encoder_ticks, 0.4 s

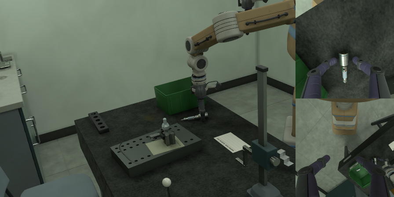R joints 126 -11 -89 90 -83 35 103, 284 15 309, 0 0 -100, 0 100 0, 68, tips 0 -47 146, 0 37 147. L joints 87 30 -115 75 -63 4 69, 439 301 20, 0 0 -100, -37 93 0, 40, tips 0 28 146, 0 -28 146. Torso joints 580. Camera 30 1615 698, 41 -83 -39, -91 -39 -13
3480,1921,1035,3069,1099,2442,3222,68,0,-47,146,0,37,147,3037,2385,737,2901,1330,2091,2833,40,0,28,146,0,-28,146,580

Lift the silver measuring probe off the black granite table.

3480,1921,1035,3069,1099,2442,3222,45,0,-30,146,0,30,147,3037,2384,737,2899,1329,2092,2834,40,0,29,146,0,-28,146,580
